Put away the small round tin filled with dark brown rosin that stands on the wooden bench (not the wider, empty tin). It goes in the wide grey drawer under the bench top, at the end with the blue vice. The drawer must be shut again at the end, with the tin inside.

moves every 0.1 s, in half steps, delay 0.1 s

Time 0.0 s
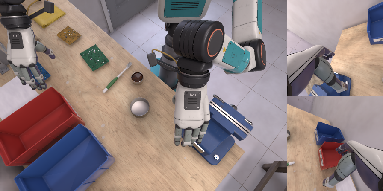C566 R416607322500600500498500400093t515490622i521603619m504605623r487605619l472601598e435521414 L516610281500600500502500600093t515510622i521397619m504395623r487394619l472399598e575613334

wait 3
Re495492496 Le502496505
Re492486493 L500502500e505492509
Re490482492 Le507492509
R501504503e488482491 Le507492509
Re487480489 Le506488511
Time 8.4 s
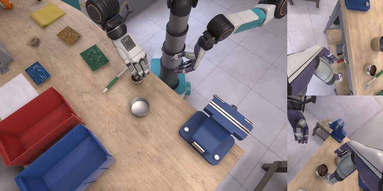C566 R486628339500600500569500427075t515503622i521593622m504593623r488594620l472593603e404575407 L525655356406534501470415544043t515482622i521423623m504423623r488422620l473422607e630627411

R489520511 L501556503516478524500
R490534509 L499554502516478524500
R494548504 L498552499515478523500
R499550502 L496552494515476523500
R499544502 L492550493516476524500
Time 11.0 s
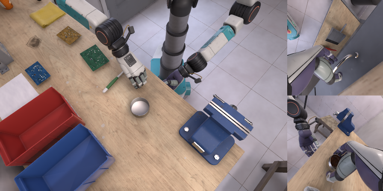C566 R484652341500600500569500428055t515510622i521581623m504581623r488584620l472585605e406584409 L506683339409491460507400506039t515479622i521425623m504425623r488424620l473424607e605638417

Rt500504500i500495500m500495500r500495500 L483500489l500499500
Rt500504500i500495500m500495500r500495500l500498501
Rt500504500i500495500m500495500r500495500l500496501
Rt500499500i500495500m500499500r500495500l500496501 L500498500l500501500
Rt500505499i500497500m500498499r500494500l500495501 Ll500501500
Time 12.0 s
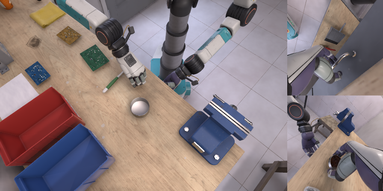C566 R484653341500600500569500428043t515517622i521574623m504576623r488570620l472573608e406584409 L504683337409491460507400506029t516473622i521429623m504429623r487428620l471428608e602639415

Rt502527492i499482497m501487497 Lt501491500i500513497m500512495r501512496l501511499
Rt501522494i499485497m501489497 Li499512496m501511495r501512496l502511498
Li499512496m501510496r502511495l503510498
Li499512495m500509496r502511495l504510497
Rt501524494i499487498m501490498 Li499511495m500509496r502511494l504509496
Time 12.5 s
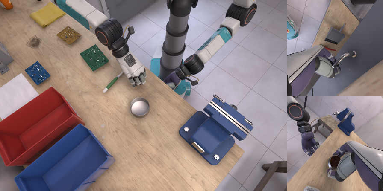C566 R484653341500600500569500428043t515516622i521573623m504575623r488568620l473569607e406584409 L504684337409492460506400506000t517461622i521449618m505445617r488444615l474447606e602639415

Li499511494r501511494l504509496
Ll503507496
Lr500508496l502505497
Li498508496
Ll501501499
L506492502
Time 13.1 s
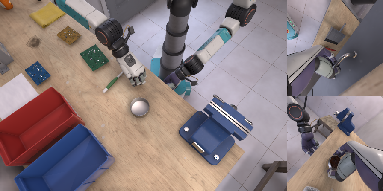C566 R484653341500600500569500428043t515516622i521574623m504575623r488568620l473569607e406584409 L504684337409492460506400506000t517462623i523452617m504448616r487447614l479459600e602639415

L510492508
L517492516
L525492523m500506496r501506497
L537492532t500496498i497510494r501504498
L546494542t499494498i496510495r501502499e548488532
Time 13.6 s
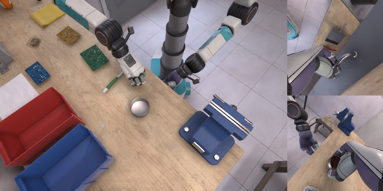C566 R484653341500600500569500428043t515516622i521574623m504575623r488568620l473569607e406584409 L507684341409492460506400506000t517462623i525450618m504445618r487449613l480459599e606638419

L554494549t499493497e554484537
L557492551t499492497m501508495r500501500e557478540
L560494556i500508496r500501500e564474540
L564494562t499491497e568468540
R502496501 L566494563e568462535
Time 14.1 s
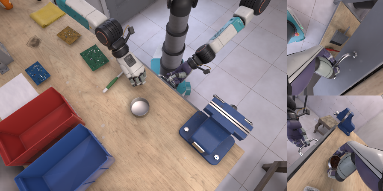C566 R484653341500600500569500428043t515516622i521573623m504575624r488568620l473569607e406584409 L521684353409492460506400506000t516461622i520449618m503446617r488448613l480459599e618634427

R501490503 L561494559e564460528
R501482503 L552494553e558462521
R500478500 L546494546e551464514
R500478500 L540494540e544466509
R499482502 L534494535e535470503
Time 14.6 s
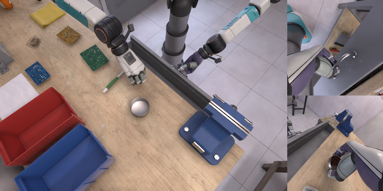C566 R484649341500600500569500428043t515516622i521574623m504575624r488568620l473569607e406582409 L535684367409492460506400506000t515461622i520449618m503445617r488448613l480459599e634624433

R501490503 L526494527e527476502
L518494520e521482502
L512494513e513490501
R500498500 Le506494502
Le501498503
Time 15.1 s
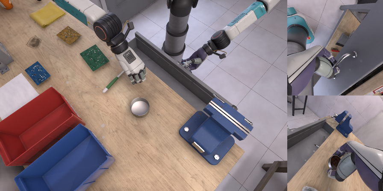C566 R484647341500600500569500428043t515516622i521574623m504575624r488568620l473569607e405581409 L541684373409492460506400506000t515461622i520449618m503445617r488448613l480459599e641619433

hold
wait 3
R500498504
hold
hold
hold
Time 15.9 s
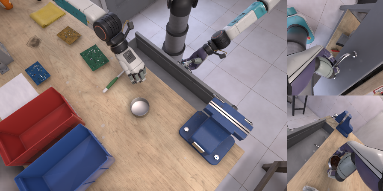C566 R484647341500600500569500428043t515516622i521574623m504575624r488568620l473569607e405581409 L541684373409492460506400506000t515460622i520449618m503445617r488448613l480459599e641618433

R510498506
R523498511
R535498516
R545498522
R557498529
